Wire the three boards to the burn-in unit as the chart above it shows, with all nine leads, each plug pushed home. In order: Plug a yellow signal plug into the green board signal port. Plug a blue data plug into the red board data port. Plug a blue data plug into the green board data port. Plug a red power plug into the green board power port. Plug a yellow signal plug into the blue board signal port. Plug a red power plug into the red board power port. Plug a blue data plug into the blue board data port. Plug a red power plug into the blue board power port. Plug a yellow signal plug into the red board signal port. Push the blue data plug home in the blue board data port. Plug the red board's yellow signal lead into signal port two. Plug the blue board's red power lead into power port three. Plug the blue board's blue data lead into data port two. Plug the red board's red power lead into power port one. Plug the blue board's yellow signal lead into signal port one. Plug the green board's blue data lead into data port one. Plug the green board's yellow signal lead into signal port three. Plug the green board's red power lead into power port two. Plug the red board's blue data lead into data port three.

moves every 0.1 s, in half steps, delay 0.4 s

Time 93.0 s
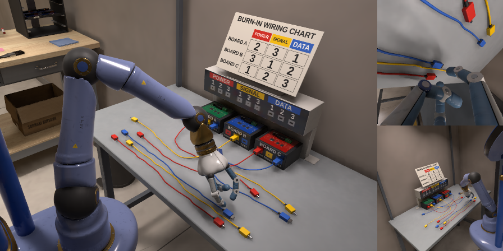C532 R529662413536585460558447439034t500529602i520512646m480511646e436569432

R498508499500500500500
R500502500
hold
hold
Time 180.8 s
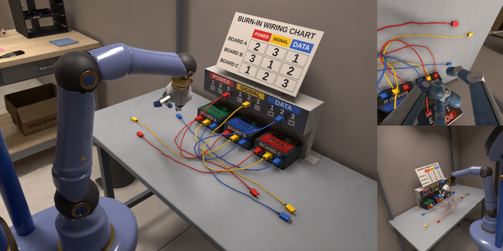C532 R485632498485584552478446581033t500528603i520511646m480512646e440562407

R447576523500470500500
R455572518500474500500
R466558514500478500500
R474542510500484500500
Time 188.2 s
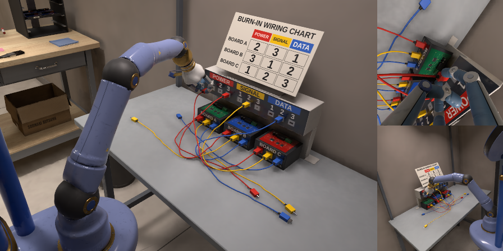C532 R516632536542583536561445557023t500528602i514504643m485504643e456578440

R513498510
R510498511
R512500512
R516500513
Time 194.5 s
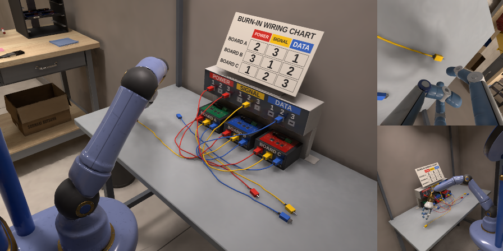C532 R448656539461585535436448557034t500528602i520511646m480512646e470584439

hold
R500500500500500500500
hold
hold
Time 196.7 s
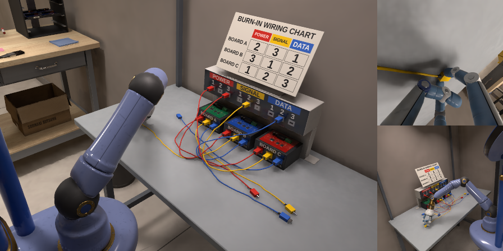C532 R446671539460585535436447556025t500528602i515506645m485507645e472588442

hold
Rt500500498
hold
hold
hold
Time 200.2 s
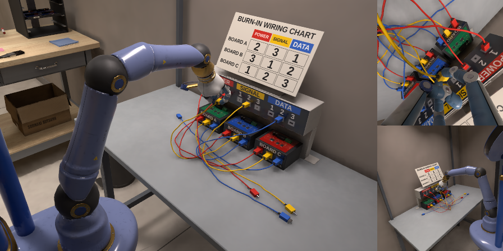C532 R532627502535584542552446566022t500528601i514504644m486504644e457568415

R513508516501508498500
R509506510
hold
hold
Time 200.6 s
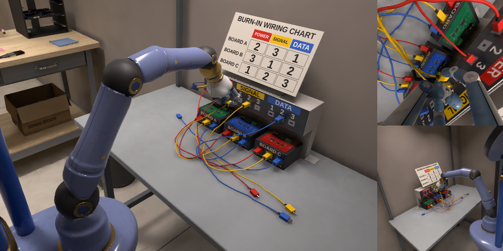C532 R538631507540584537559446560023t500528601i514504644m486504644e461571421

R500500500500502500500
hold
R499500502500500500500
hold
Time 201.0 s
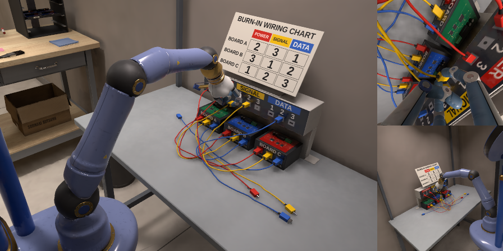C532 R540632509541584536560445558022t500528601i514504644m486504644e463573424

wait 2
R505498504
R509496508499500502500
R514496513
R514498513499500502500
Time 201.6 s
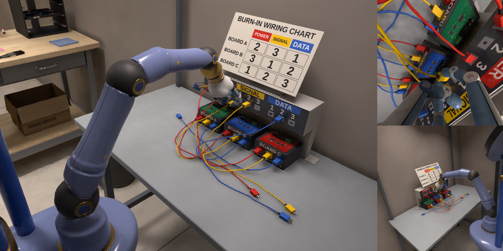C532 R540632509541584536561445558023t500528601i514504644m486504644e463573424

R512500512
R509498508
R509498508
R511500509
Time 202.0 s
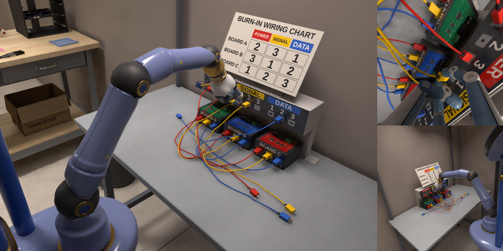C532 R542632511540584536561446558022t500528601i514504644m486504644e465574426

R514502513
R517502516
R519500517
R521502518
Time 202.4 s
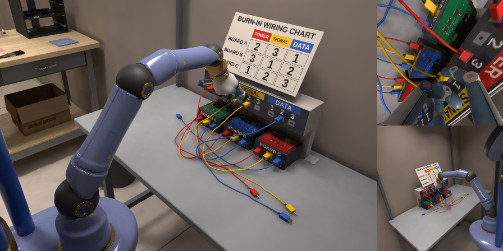C532 R544632513540585536562447558022t500528601i514504644m486504643e467577428

R519502517
R517504516
R509502510
hold
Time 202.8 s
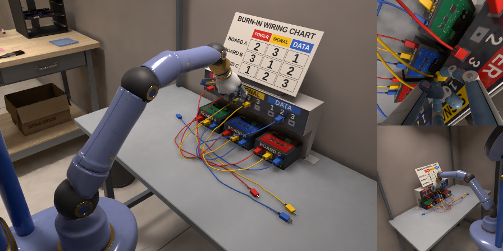C532 R547631516540585535562447558022t500528601i514499641m486499641e470580431

hold
R502500501
R497500497t500500499
R495500496
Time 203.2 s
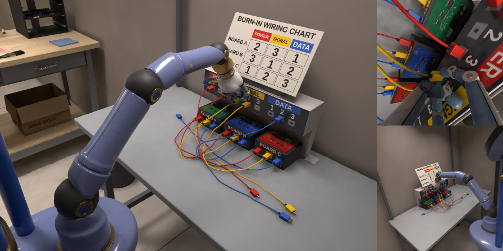C532 R549632518540584536562447558021t500528601i513499642m486500642e472582433

Rt500500501i484501493m516501493
R498500499
Rt500500502
hold
hold
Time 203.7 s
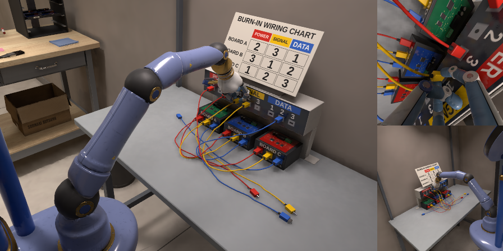C532 R549632517540584536561446558022t500528600i514502643m486502643e471581432

Rt500500498i503503499m497503499
Ri507504499m494504499
Rm493504499
Ri507504498m493504498
R500498500i507504499m493504499
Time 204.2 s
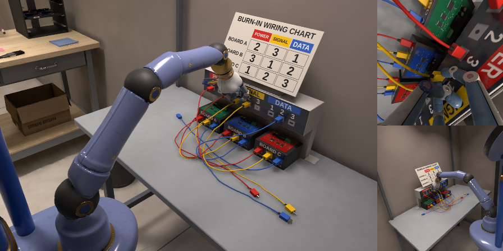C532 R548632517540584536562446558023t500528601i514503643m485503643e471581432

Rt500500501i508505500m492505500
Ri509507502m491507502
Rt500500502i507507504m492507504
Ri502506504m498505504
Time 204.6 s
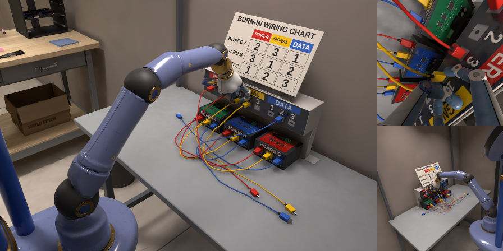C532 R548632517540584536561446558032t500528600i521506640m478506641e471581432

Ri495503503m504502503
hold
hold
R501504498i495498497m505498497
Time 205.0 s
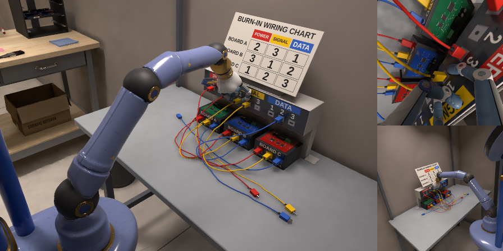C532 R548632517540584536561446558042t500528601i528509642m472509642e471581432

R494504493i495498496m505498496
R488504486501500503500i496498496
R482504481500500504500i499501502m501501502
R482504481i498502503m502502503e492486477
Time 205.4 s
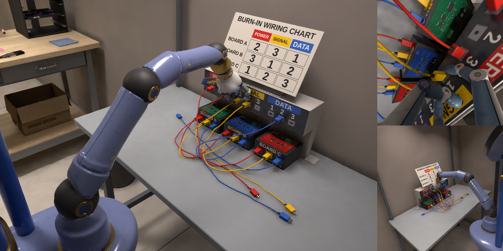C532 R548631517540584536561446558038t500528602i524508644m475509644e471581432

R482504481i498502503m503502503
R487502486499500502500i499502503m502502503
R491500492i501502503m500502503
R495500496
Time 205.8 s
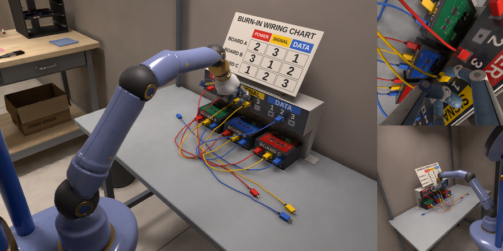C532 R545633513539585536562447557032t500528602i520508643m479509643e469577428

hold
hold
hold
Ri491496499m509495499
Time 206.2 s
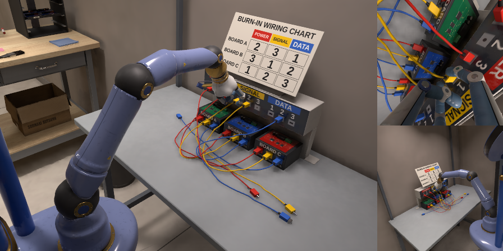C532 R542633511538585536563447558033t500528602i520511646m480511646e467575426

Ri486492493m514492493
Ri486492492m514492492
Ri486492491m514492491
Ri489494493m512494493
Ri489494493m511494493
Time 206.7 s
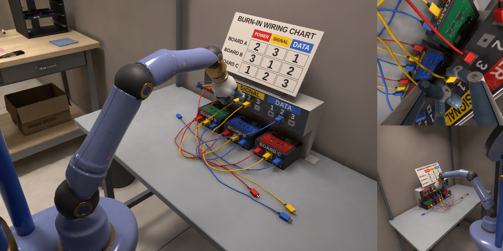C532 R542633511538585536563448558027t500528602i516509646m484509646e467575426

Ri488495493m512494492
hold
Rt500500498i488495493
Ri487495493
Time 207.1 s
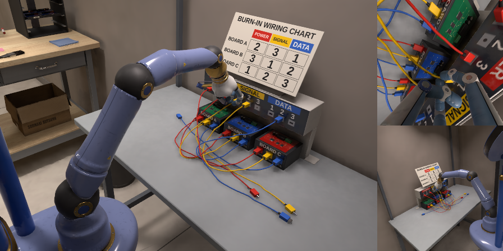C532 R543633511538585536563448558014t500528602i508503641m493503641e467576426

Rt500499498
Ri487495492
Ri487495492
R498498499t500500501
R503498503t500501501
R508500506t500501501
R513500510t500501502i485496490m513496492
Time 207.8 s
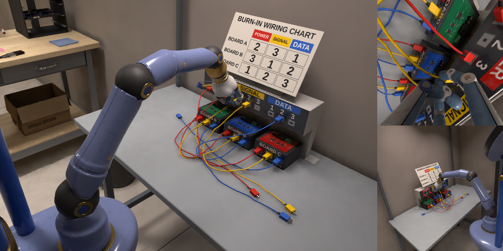C532 R543633511538585536563447558013t500527600i507502641m492501641e467576426

R516500513t500500501i484499490m514498492
R517500516t500499498m518502490
R516500513i485504493m517505492
hold
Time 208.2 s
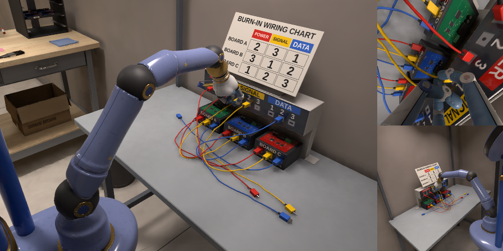C532 R544633512538585536563448558014t500528601i507497640m492497639e469577427

Ri486506495m516507494
Rm515507495
Rt500500501i486507496m514507495
R507502505
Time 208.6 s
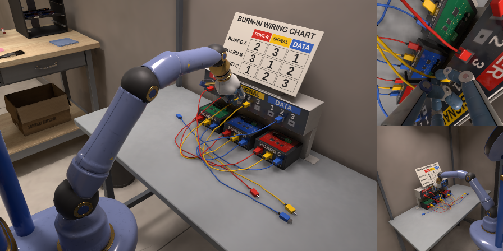C532 R545633514538585536563448558015t500528600i507493637m493494637e470579429

R499502497
R492502492
R490502489
R490500489t500500499
Ri486500493m514500492
Rt500500499i487499493m514500492
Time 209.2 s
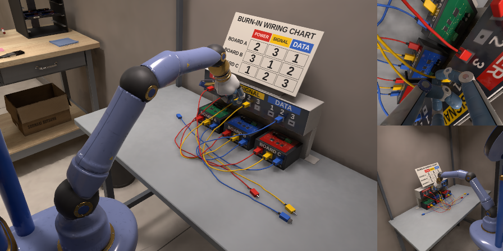C532 R545633513538585536563448558012t500527600i506496639m494496638e470578428

R499498497i486498492
Ri486498491
Rt500500501i485498491
Rt500501502i507504500m493504500
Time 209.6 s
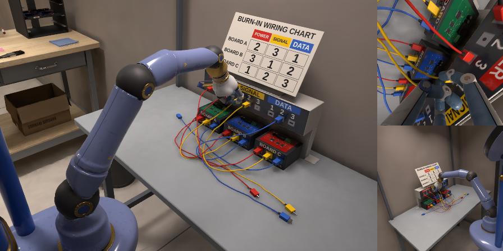C532 R543633512538585536563447558011t500527599i506502641m494502640e468576426

Rm493504499
Rt500501502i507503499m493503499
Rt500500501i510506502m489505503
Rt500499498i509506504m491505505
Ri505505504m495503504
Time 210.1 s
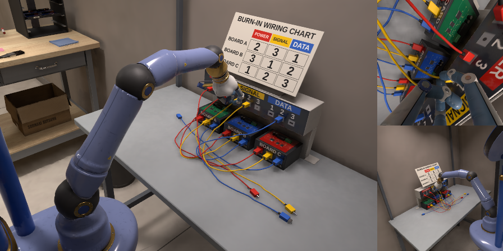C532 R543633511538585536563448558018t500528601i510505641m490506640e468576426

Ri502502503m499501503
Ri500501502m500501503
hold
Rt500500501m500500501
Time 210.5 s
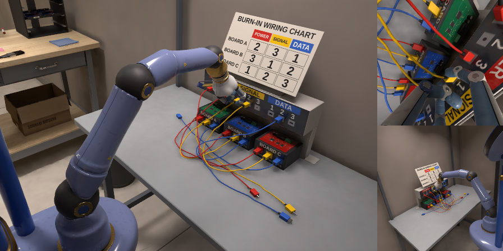C532 R543633511538585536563448558033t500528600i520511644m480511644e468576426

hold
Rt500501502
Rt500501502
R498498499
R495492496t500500501
R488480488
R474466476502504501500
R461456464502512501500
R450452450500524500500
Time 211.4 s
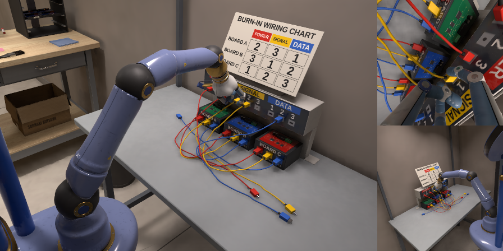C532 R543633511538585536563448558034t500529602i520512646m480512646e467576426

R454458441497532501500
R476476429499536502500
R504494419499538502500
R526508413497538501500
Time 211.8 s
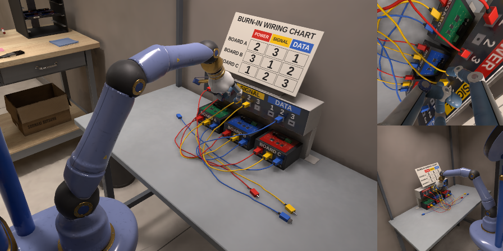C532 R538626507540585535565447555034t500528603i520512646m480512646e462571422

R537516409497538501500
R542520407500538500500
R542518407500536500500
R541518409498536499500
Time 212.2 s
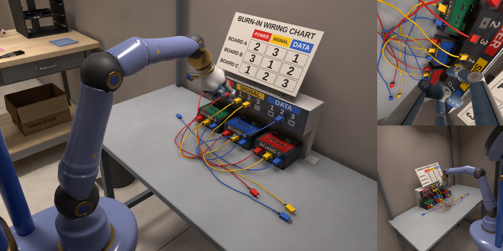C532 R533621492547585525577447537034t500528602i520512646m480512646e450566415

R543518410498536499500
R543518410497538501500
R543518410497538501500
R542518412500536500500
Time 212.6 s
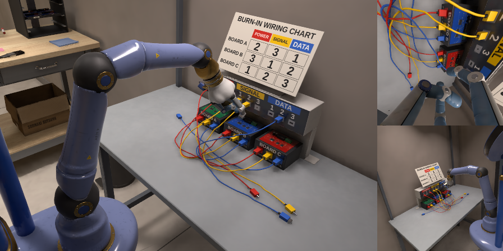C532 R542625469552585509584447512034t500528603i520512646m480512646e448564411

R543518410501536498500
R543520410498536499500
R541528415498536499500
R538540421498536499500
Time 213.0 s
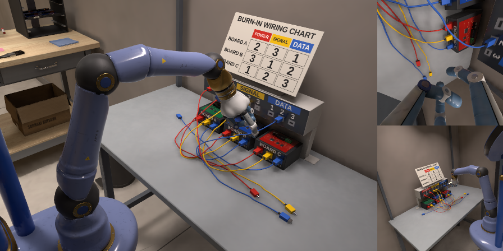C532 R551629452552585496585448492034t500528602i520512646m480512646e451565410

R534554432498536499500
R532568442500536500500
R528576449501534498500
R523574456499532497500e548526514
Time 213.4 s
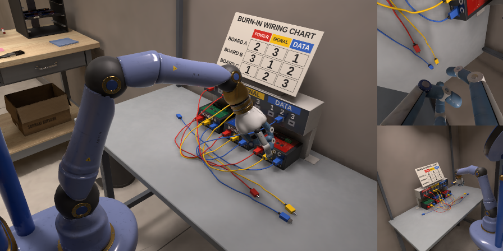C532 R561635430549585480578447467034t500528602i520512646m480512646e458567411

R517564466498528499500
R514550473500520500500
R511536481500514500500
R506522485500510500500
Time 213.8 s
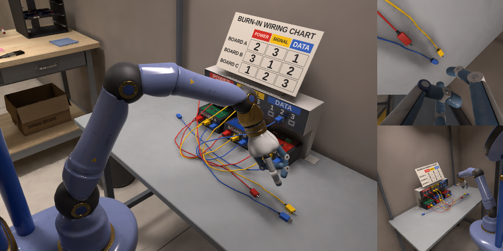C532 R566647419543585470569448450034t500528603i520512646m480512646e465571414

R503514493
R501506498501502498500
R500502500
hold
